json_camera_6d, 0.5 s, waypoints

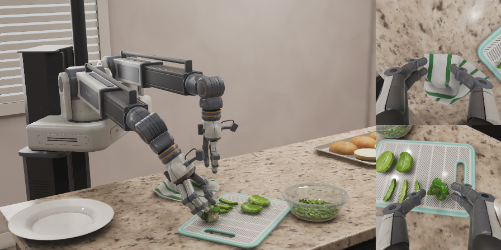R 49 206 1411, 59 81 -2, -35 23 -91, 49, tips 0 -34 145, 12 33 146, -12 33 147. L 76 124 1694, 3 97 25, 16 24 -96, 43, tips 0 31 145, 12 -29 146, -12 -29 146. Camera 1503, -3 -97 -24
{"right": {"position": [0.049, 0.206, 1.411], "rotation": [0.728, -0.538, -0.425, -0.355, 0.234, -0.905], "gripper": 0.049, "thumb": [0.000, -0.034, 0.145], "index": [0.012, 0.033, 0.146], "middle": [-0.012, 0.033, 0.147]}, "left": {"position": [0.076, 0.124, 1.694], "rotation": [0.987, -0.070, 0.148, 0.160, 0.238, -0.958], "gripper": 0.043, "thumb": [0.000, 0.031, 0.145], "index": [0.012, -0.029, 0.146], "middle": [-0.012, -0.029, 0.146]}}

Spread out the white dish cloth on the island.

{"right": {"position": [0.033, 0.162, 1.484], "rotation": [0.853, -0.262, -0.451, -0.394, 0.241, -0.887], "gripper": 0.044, "thumb": [0.000, -0.032, 0.145], "index": [0.012, 0.030, 0.146], "middle": [-0.012, 0.030, 0.147]}, "left": {"position": [0.076, 0.124, 1.695], "rotation": [0.987, -0.070, 0.148, 0.160, 0.238, -0.958], "gripper": 0.043, "thumb": [0.000, 0.030, 0.145], "index": [0.012, -0.030, 0.146], "middle": [-0.012, -0.030, 0.146]}}
